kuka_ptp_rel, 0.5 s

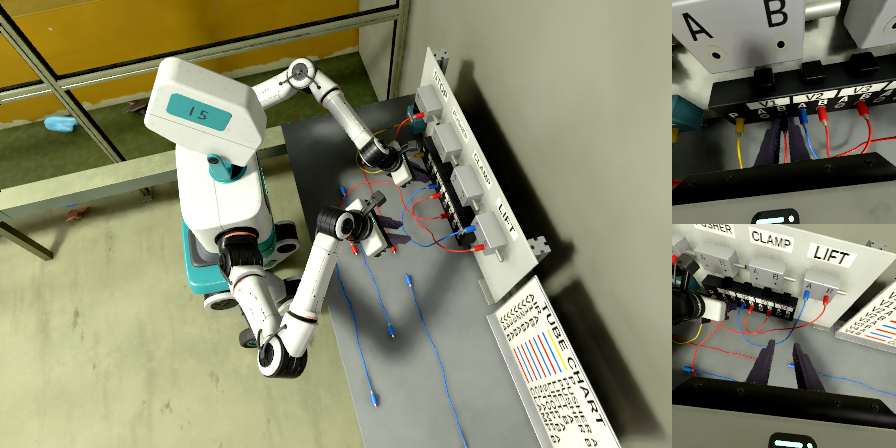R joints 150 68 -108 118 -80 82 42, 463 -282 1101, 66 10 -75, 15 -99 0, 33. L joints 116 -1 -112 75 -101 67 82, 631 -44 934, 66 1 -75, 2 -100 0, 14. Torso joints 230. Base. Camera 226 -708 2109, 8 44 -90, 97 -24 -3

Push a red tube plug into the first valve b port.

R: PTP_REL {A1 -0.16, A2 -0.07, A3 -0.09, A4 -0.17, A5 -0.06, A6 -0.14, A7 -0.11}
L: PTP_REL {A1 -1.09, A2 -0.74, A3 0.04, A4 -3.18, A5 0.26, A6 -0.55, A7 -2.20}
L: GRIP(0.0)
